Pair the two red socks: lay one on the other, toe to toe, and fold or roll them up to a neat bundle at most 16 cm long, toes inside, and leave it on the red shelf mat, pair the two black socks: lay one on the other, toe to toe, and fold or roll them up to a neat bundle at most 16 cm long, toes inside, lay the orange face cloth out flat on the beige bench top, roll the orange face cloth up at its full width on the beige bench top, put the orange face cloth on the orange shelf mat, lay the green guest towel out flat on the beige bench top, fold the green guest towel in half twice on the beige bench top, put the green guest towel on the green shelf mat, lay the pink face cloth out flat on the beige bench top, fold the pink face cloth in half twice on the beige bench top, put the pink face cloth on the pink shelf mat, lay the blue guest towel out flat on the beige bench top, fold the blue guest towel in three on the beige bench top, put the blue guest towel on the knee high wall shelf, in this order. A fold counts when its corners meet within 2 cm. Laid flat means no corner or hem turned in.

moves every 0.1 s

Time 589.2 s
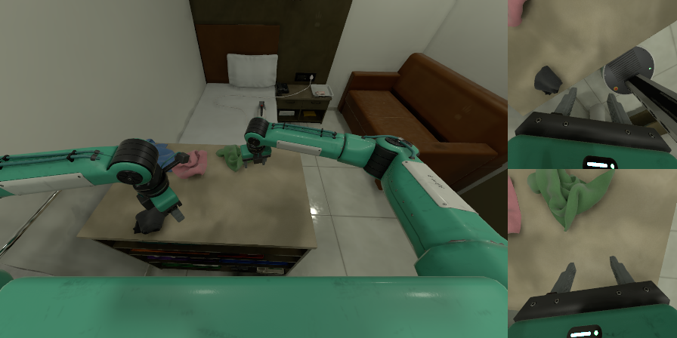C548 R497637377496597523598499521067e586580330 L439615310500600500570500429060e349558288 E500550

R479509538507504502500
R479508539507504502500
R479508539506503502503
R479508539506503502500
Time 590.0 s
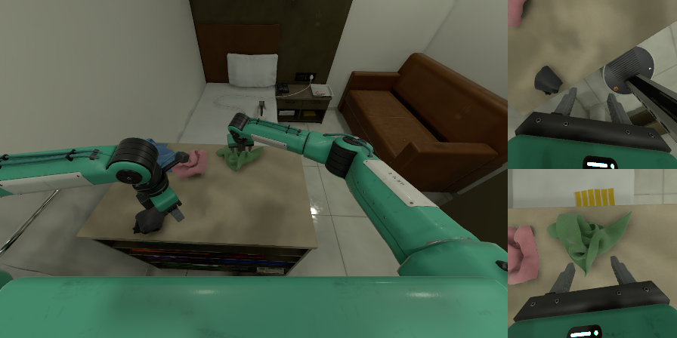C548 R482643404495593536599500513070e563582333 L439614309500600500570500429060e349558288 E500550

hold
hold
L500500499
hold
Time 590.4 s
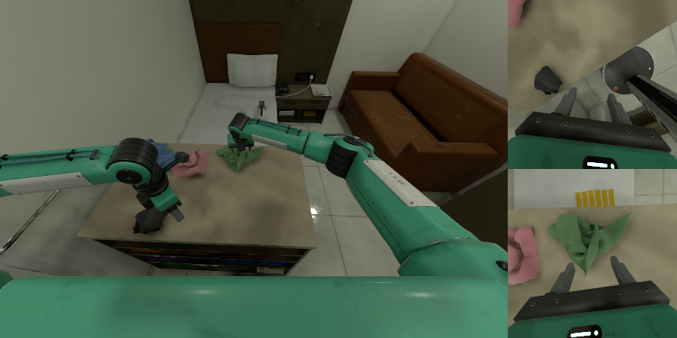C548 R482643404495593537599500513070e563582333 L439614309500600500570500429060e349558288 E500550

hold
hold
hold
R494511495500501500503e490503499
R487523492499501500495e482509497
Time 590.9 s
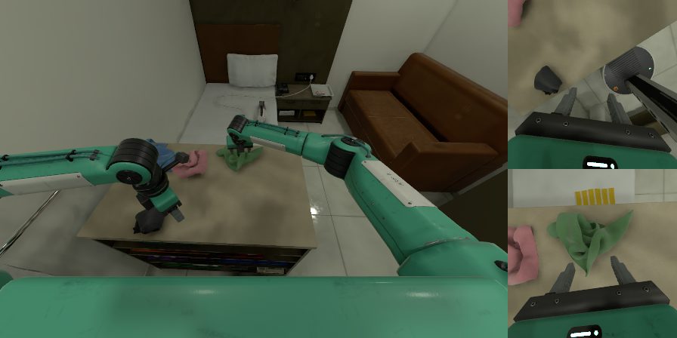C548 R480647403495593537599500512071e562583333 L439614309500600500570500429060e349558288 E500550

R484528491499501500500e478513496
R484527491499502500497
R485528490499502500500
R487527491499501500500
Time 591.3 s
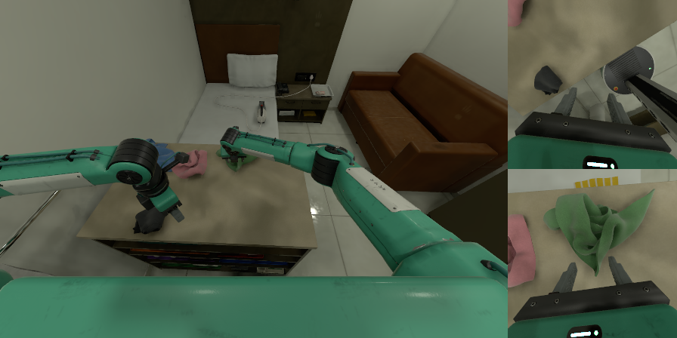C548 R474658400497594535600500510062e553589331 L439615309500600500570500429060e349558288 E500550

R492523494
R497517498500500500500
R501516500
R501516499
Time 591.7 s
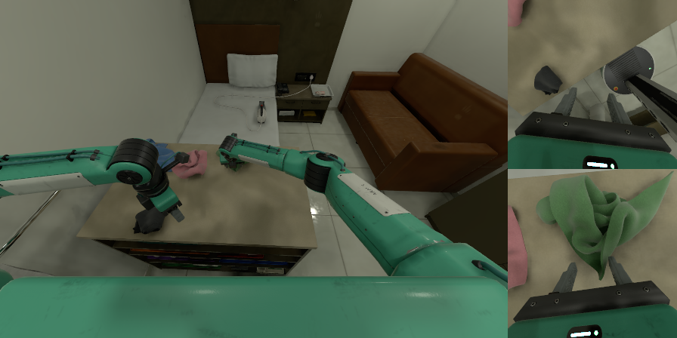C548 R472668399497594534600500509062e548593328 L439614309500600500570500429060e349558289 E500550

R502516499
R502515500
R501509500
hold
